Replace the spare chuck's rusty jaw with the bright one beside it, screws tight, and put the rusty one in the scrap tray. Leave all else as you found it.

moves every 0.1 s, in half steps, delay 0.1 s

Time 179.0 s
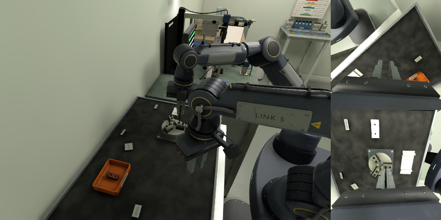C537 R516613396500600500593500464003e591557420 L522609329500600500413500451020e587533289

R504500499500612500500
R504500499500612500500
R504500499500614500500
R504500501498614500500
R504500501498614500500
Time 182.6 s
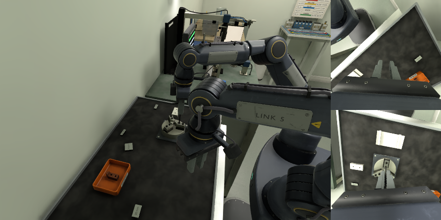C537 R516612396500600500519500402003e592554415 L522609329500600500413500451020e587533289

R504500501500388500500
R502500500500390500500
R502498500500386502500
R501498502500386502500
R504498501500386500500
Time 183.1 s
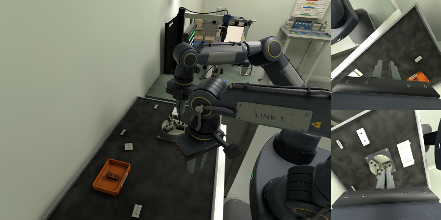C537 R516612396500600500594500465003e591557419 L522609329500600500413500451020e587533289

R504498501500388500500
R502498500500388500500
R502500500500386500500
R502500500500390502500
R502498500500390502500e494516517
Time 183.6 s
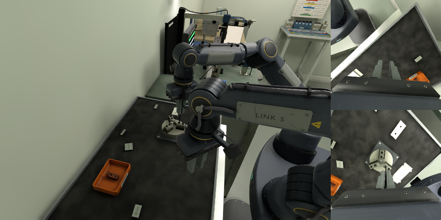C537 R516612396500600500579500562003e590560423 L522609329500600500413500451020e587533289

R502498500500386500500
R502502500500396500500
R504504499500436500500
R504506499500474502500
R504504501
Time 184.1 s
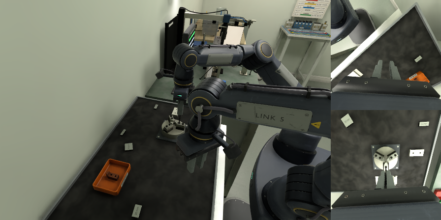C537 R516613396500600500519500598003e589562425 L522609329500600500413500451020e587533289

hold
hold
R504500501500546498500
R504500501500590498500
R504500501500610500500
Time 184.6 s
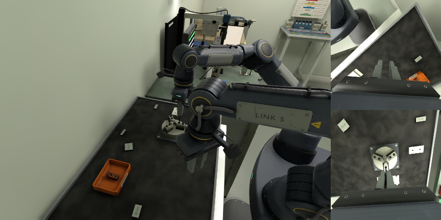C537 R516614396500600500549500587003e589561424 L522609329500600500413500451020e587533289

R504500501500612500500
R504500501500610500500
R504500501500612498500e501494490
R504500501500610500500
R504500499500612500500
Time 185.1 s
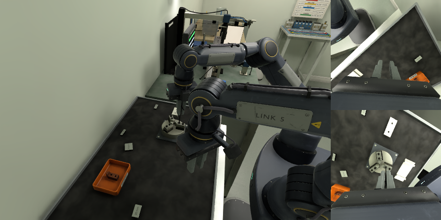C537 R516614396500600500600500505003e591558422 L522609329500600500413500451020e587533289

R504500499500614500500
R504500499500614498500
R504500499498612500500
R504500501498612500500
R504500501500614500500
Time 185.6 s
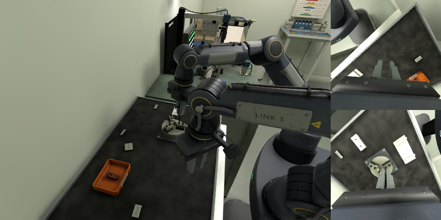C537 R516614396500600500546500411003e592555417 L522609329500600500413500451020e587533289

R504500499500612498500
R504500499500612500500
R504500499500610500500
R502500499498610500500e499500487
R502500500498610500500
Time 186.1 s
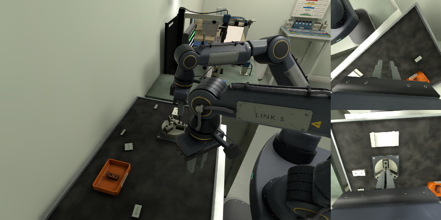C537 R516614396500600500458500409003e593553412 L522609329500600500413500451020e587533289

R502500500498612500500
R504500499500612500500
R504500499500612500500
R502502499500610500500
R502502500498612500500
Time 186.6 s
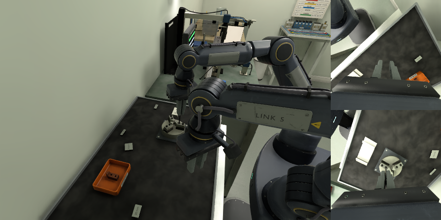C537 R516614396500600500401500488003e594551407 L522609329500600500413500451020e587533289

R502504500498614500500
R502504500500612500500
R502504499500602498500
R502504500500564500500
R504504501500524500500
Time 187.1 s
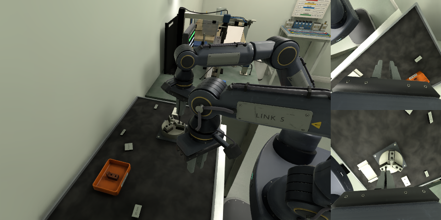C537 R516614396500600500429500571003e594551402 L522609329500600500413500451020e587533289

hold
hold
R504496501
R504490501500492500500
R504490499500454500500
R504492499500412500500
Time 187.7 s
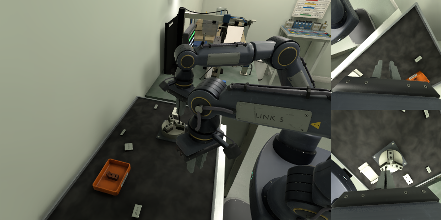C537 R516613396500600500422500563003e595551403 L522609329500600500413500451020e587533289

R504496501500392500500
R501498502500388500500
R502498500500388500500
R504500501500388500500
R504498501500388500500e497506528
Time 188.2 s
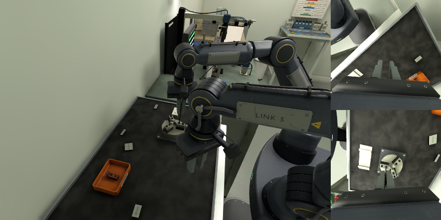C537 R516612396500600500403500477003e594552408 L522609329500600500413500451020e587533289

R504498501500388500500
R502498500500386500500
R504500501500390500500
R503498503500390500500
R504498501500388500500
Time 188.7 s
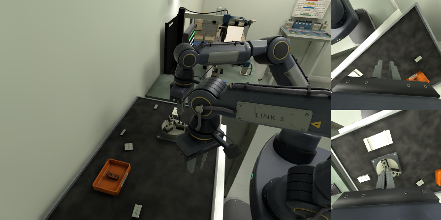C537 R516613396500600500469500405003e593553413 L522609329500600500413500451020e587533289

R504500501500390500500
R502500500500388500500
R502498500500386500500
R502498500500388500500
R504498501500388500500
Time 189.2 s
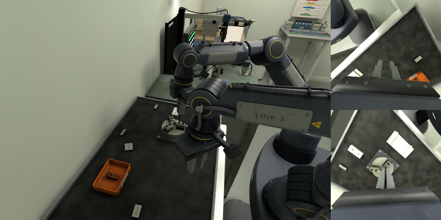C537 R516612396500600500565500424003e592556417 L522609329500600500413500451020e587533289

R503498503500388502500
R502498500500388502500
R502498500500388500500
R502500500500388500500e490518516
R502500500500390500500
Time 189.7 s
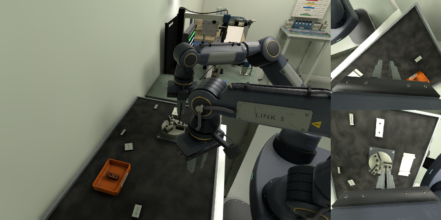C537 R516612396500600500599500515003e590559421 L522609329500600500413500451020e587533289

R504498501500386500500
R504498499500390502500
R504500501500388502500
R502502500500394500500
R502504500500434500500
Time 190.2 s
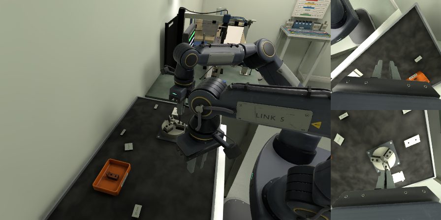C537 R516613396500600500538500592003e589562425 L522609329500600500413500451020e587533289

R502506500
R504504501500496500500
hold
hold
R504500501500546500500
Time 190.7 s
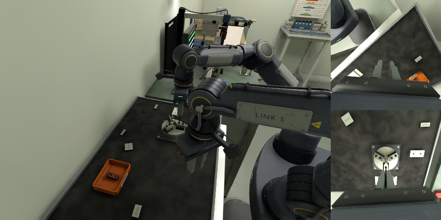C537 R516614396500600500519500598003e589562425 L522609329500600500413500451020e587533289

R504500501500590500500
R504500501500610500500e502494492
R504500501500612500500
R504500501500610500500
R504500499500612500500
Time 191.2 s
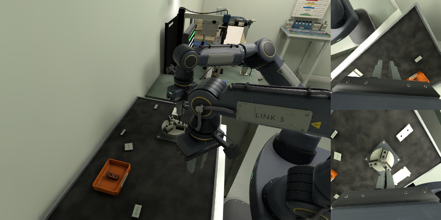C537 R516614396500600500590500543003e590559423 L522609329500600500413500451020e587533289

R504500499500610500500
R504500501500610500500
R504500501498614500500
R504500501499612498500
R502500499500612498500
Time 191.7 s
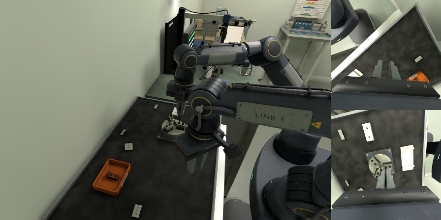C537 R516614396500600499584500446003e592556419 L522609329500600500413500451020e587533289

R504500499500612500500
R504500499500610500500
R504500501500612500500e501496490
R502500499500614498500
R504500501498610500500
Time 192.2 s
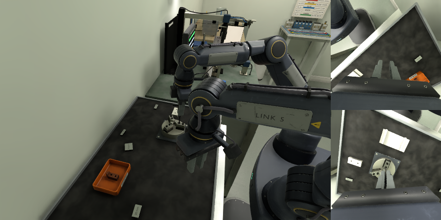C537 R516614396500600500496500400003e593554414 L522609329500600500413500451020e587533289

R504500501500610500500
R504500499500614500500
R502500499500612500500
R502500499500612500500
R502500500500612500500
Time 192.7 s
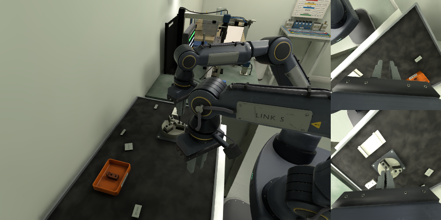C537 R516614396500600500413500451003e594552409 L522609329500600500413500451020e587533289

R504502501500612500500
R504502501500610500500
R504504501500610500500
R502504500500614500500
R504504501500604500500
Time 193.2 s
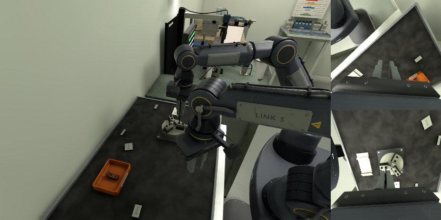C537 R516614396500600500413500549003e594551404 L522609329500600500413500451020e587533289

R504504501500566500500
hold
hold
hold
R504496501
R504490501500492500500
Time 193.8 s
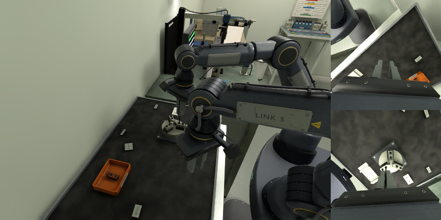C537 R516614396500600500431500572003e595551402 L522609329500600500413500451020e587533289

R504490499500454500500
R504492499500414500500
R502496500500392500500
R501498502500386500500
R504500501500388500500
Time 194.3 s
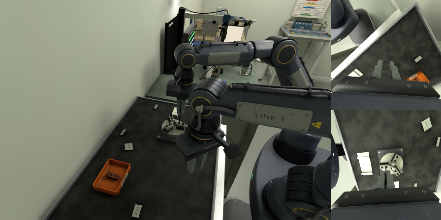C537 R516613396500600500400500497003e594551405 L522609329500600500413500451020e587533289

R504498501500388500500
R504498501500388500500
R503498503500388500500e495508528
R504498501500388500500
R504498501500390500500
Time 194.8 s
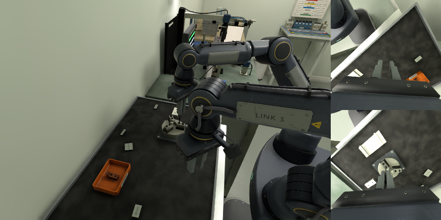C537 R516613396500600500441500419003e593553412 L522609329500600500413500451020e587533289

R502500500500386500500
R502500500500390500500
R504498501500388500500
R504498501500388500500
R502498500500386500500
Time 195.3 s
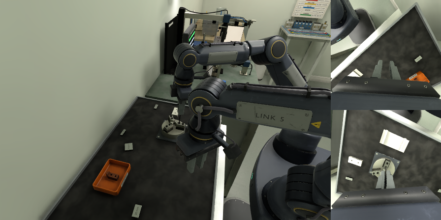C537 R516613396500600500539500408003e592555416 L522609329500600500413500451020e587533289

R501500502500388502500
R504498501500388502500
R504498501500390500500
R502498500500390500500
R501498502500390500500
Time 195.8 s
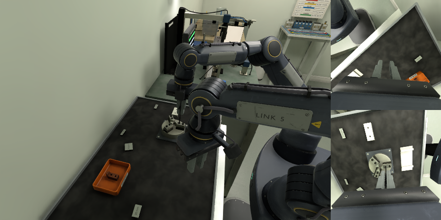C537 R516613396500600500599500485003e591557420 L522609329500600500413500451020e587533289

R502498500500388500500e492518516
R502500499500386500500
R504500501500388502500
R504498501500388502500
R504498501500388500500
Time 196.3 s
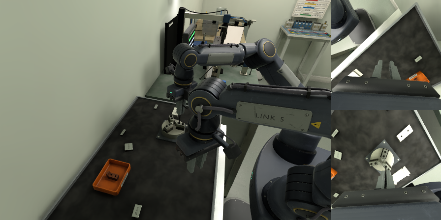C537 R516613396500600500555500583003e590560424 L522609329500600500413500451020e587533289

R502502500500396500500
R502506499500436500500
R502506500500474502500
R504504501
hold
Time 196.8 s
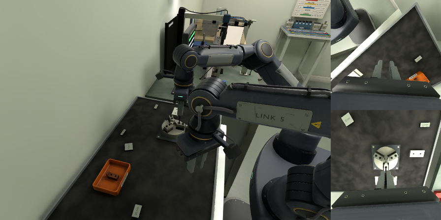C537 R516614396500600500519500598003e589562425 L522609329500600500413500451020e587533289

hold
R504500501500544498500
R504500501500588498500
R504500501500606500500
R504500501500608500500e502494490
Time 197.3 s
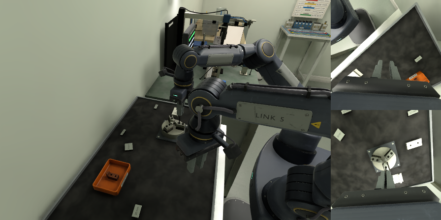C537 R516614396500600500564500577003e590560424 L522609329500600500413500451020e587533289

R504500501500608500500
R504500501500610498500
R504500499500608500500
R504500499500610500500
R504500499500610500500
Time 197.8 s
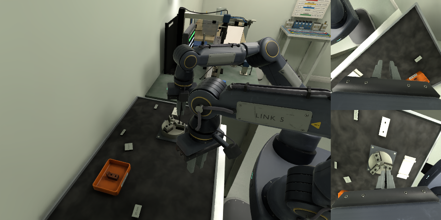C537 R516614396499600500599501488003e591557420 L522609329500600500413500451020e587534289

R504500501499608498500
R504500501498608500500
R504500499500610500500
R504500499500610500500
R502500500500610498500e499496487
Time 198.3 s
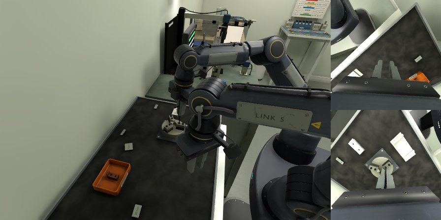C537 R516614396500600500534500406003e593554416 L522609329500600500413500451020e587534289

R502500500499608498500
R504500501500606500500
R504500499500610500500
R504500499500610500500
R502500499500608500500
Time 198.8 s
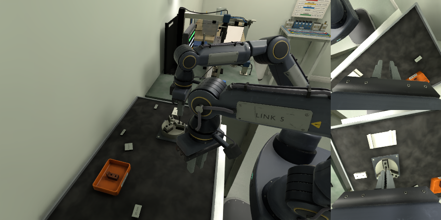C537 R516614396500600500449500414003e593553412 L522609329500600500413500451020e587533289

R504500499500608500500
R504500501500608500500
R504502501498608500500
R502502500498610500500
R502504500500610500500
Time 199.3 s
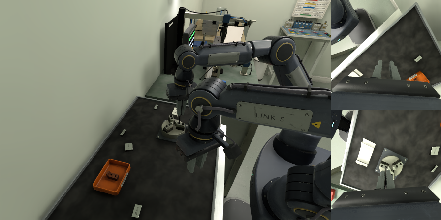C537 R516614396500600499400500497003e594551406 L522609329500600500413500451020e587533289

R502504499500608500500
R502504500500600500500
R502504500500566500500
R502504500500526500500
hold
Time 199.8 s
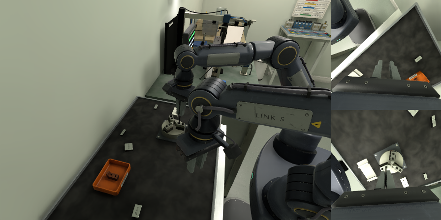C537 R516614396501600500420501560004e594551402 L522609329500600500413500451020e587533289

hold
R502502500500530502500
R502502500500554502500
R502502500501542502500
hold
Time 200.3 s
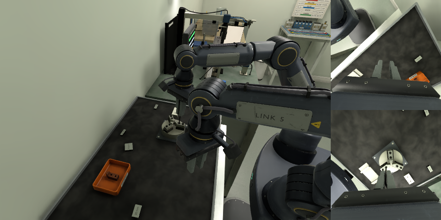C537 R516614396501600499437501578006e594551401 L522609329500600500413500451020e587533289

hold
hold
R504502501500456500500
R504500501500416500500e498504524
R503500503501430502500
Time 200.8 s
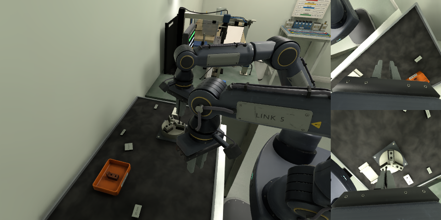C537 R516614396501600500419501558004e594551403 L522609329500600500413500451020e587533289

R504500501500464502500
R504494501
R504486501
R504470501
R506458500500494502500 L505498505504502501500
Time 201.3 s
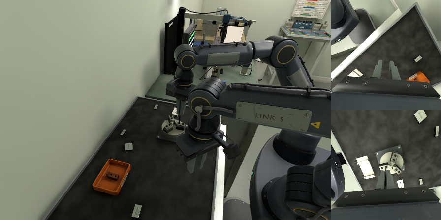C537 R516612396500600499411500545003e595551404 L522609329500600500413500451020e587533289

R518474492494468515500 L514496526516514502500
R533496486488442530500 L525494548528526503500
R546504481484424539500 L534490562536534505500
R552506476481416543500 L535490571542538507500
R552506474479412542500 L534490575544540505500
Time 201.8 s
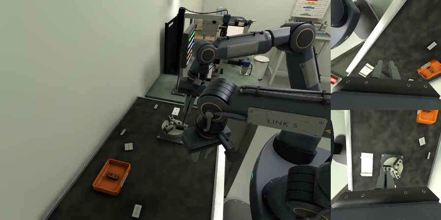C537 R525610392478596483403477495003e613539416 L528607341500597525404507474020e593534286

R554506475479412542500 L535488573544540505500
R556506473480408545500 L539486574544540505500
R561506472480408545500 L541486573544540505500
R563504473478408544500 L542486571544542505500
R565504473478410544500 L540486570544542505500
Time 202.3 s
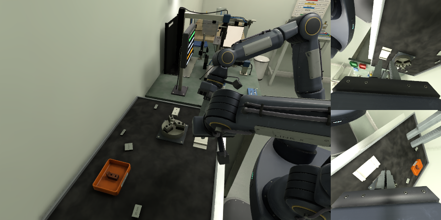C537 R539611384473579445450439438003e627540436 L537604360512580559401505513020e593534285

R551502480483432533500 L535502565534530505500
R525500490492468516500 L523526553516514502500
R507498496497490503500 L519544548
L517548546
L515542539
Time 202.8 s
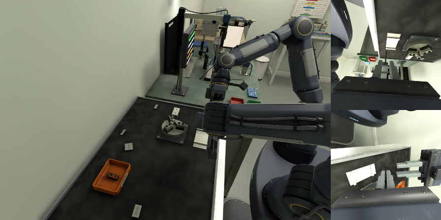C537 R545612382480571432481429432003e628543443 L544613377520571568404500528020e584533290

R502500500 L511532530
L508518518
hold
hold
hold
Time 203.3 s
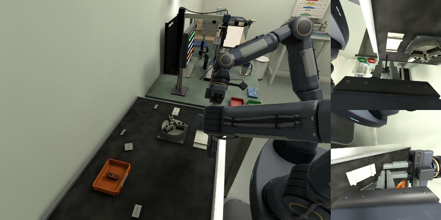C537 R545612382480571432481429432003e628543443 L545616380519571568404500527020e580533293

hold
hold
R500500498
hold
hold
L502500500500500500480
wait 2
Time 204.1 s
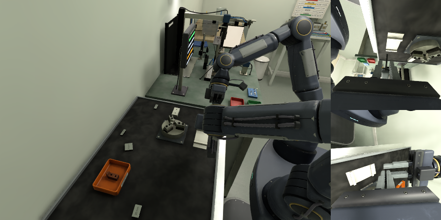C537 R545612382480571432481429432003e627544443 L544616380519571568404500527019e580533293

hold
hold
hold
R502498500500500500521
hold
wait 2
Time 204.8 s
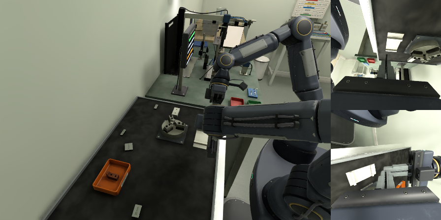C537 R545612382480571432481429432007e627544443 L544616380519571568404500527003e580533293

L502498499
hold
R503494503
R509476521
R514456541
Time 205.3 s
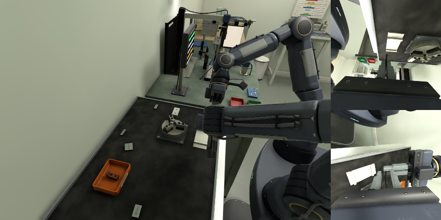C537 R546610384481571432480429432024e629543443 L544616380519571568404500527003e580533293

R516448550
R519452554504500499500 L502502500496500501500
R530468578522500493500 L503518503478500507500
R541484599540500488500 L502532507460500512500
R546490611550500484500 L502536509451500514500
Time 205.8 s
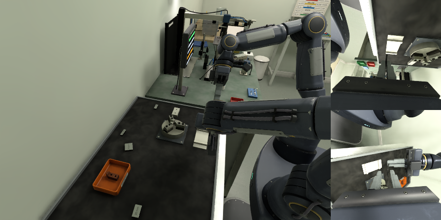C537 R552600402483580443478441423024e639539440 L545620381517581556404501528003e578533295

R549490616553500485500 L500536508448500516500
R548490618553500485500 L500534506448498516500
R547488615553500485500 L500532506448498516500
R547488615554500483500 L499532506448500516500
R544488604550500484500 L499528504453500515500
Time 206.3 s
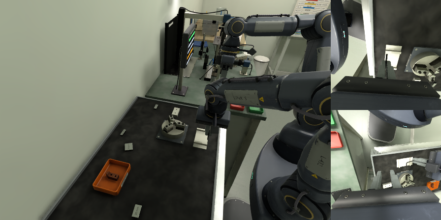C537 R564597433496599487472486405024e645536436 L544629383504599512404500527003e569533312

R527492563529500491500 L500516502473498510500
R511496521 L500504498491498504500
hold
hold
hold
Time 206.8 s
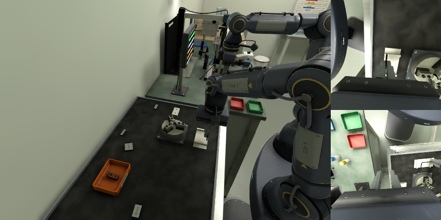C537 R567596441500600499472499404024e646536435 L544631383500600500404500526003e568534319

hold
R501500496
hold
hold
R500498498
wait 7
L503520503
